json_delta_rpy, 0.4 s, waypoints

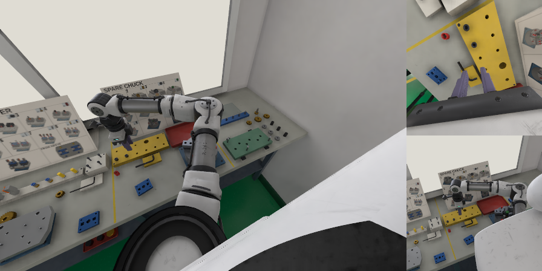R 734 108 969, -1 0 -100, 98 -21 -1, 28. Base. Head -26 49. Camera 241 -34 1472, 60 -29 -75, -44 -90 0

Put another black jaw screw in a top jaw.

{"arm": {"position": {"x": 21.8, "y": 52.3, "z": -41.7}, "rotation": {"roll": 0.5, "pitch": -0.4, "yaw": 0.8}}, "base": {"forward": -0.1, "left": 0.1, "turn_left": 0.0}}
